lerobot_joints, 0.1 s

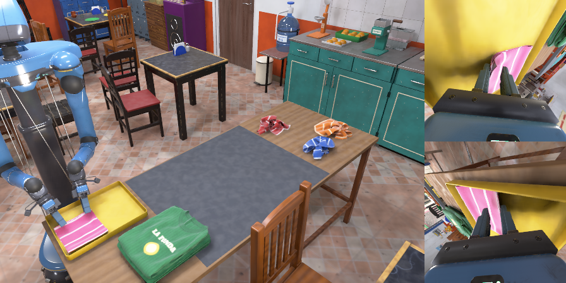R joints -13 -11 117 2 -65 -81, 497 -113 839, 63 18 -76, -77 -1 -64, 26. L joints -32 -5 111 -12 -66 -61, 495 8 839, 63 -17 -75, 77 0 64, 26. Torso joints 657. Base. Camera 1776 -199 1981, -65 51 -56, 64 77 -3
{"right_j1.pos": -12.9, "right_j2.pos": -11.0, "right_j3.pos": 116.5, "right_j4.pos": 2.2, "right_j5.pos": -64.6, "right_j6.pos": -81.4, "right_grip.pos": 28, "left_j1.pos": -31.8, "left_j2.pos": -4.8, "left_j3.pos": 110.7, "left_j4.pos": -11.8, "left_j5.pos": -66.5, "left_j6.pos": -61.1, "left_grip.pos": 28, "t1.pos": 657.3, "forward.pos": 0.0, "left.pos": 0.0, "turn_left.pos": 0.0}

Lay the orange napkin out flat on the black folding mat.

{"right_j1.pos": -13.3, "right_j2.pos": -13.0, "right_j3.pos": 118.6, "right_j4.pos": 1.9, "right_j5.pos": -64.7, "right_j6.pos": -81.0, "right_grip.pos": 28, "left_j1.pos": -33.0, "left_j2.pos": -6.3, "left_j3.pos": 112.6, "left_j4.pos": -12.5, "left_j5.pos": -67.1, "left_j6.pos": -59.9, "left_grip.pos": 28, "t1.pos": 657.4, "forward.pos": 0.0, "left.pos": 0.0, "turn_left.pos": 0.0}
